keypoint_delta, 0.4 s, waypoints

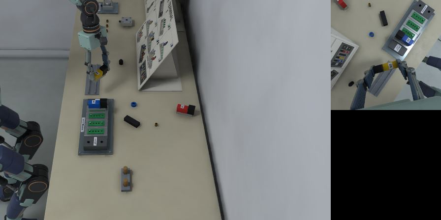R -199 1032 1215, 11 99 -13, -60 -4 -80, 72. Camera 1157, 5 71 70, 100 -7 0

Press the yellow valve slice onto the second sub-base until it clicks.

R509492430507496436470493506
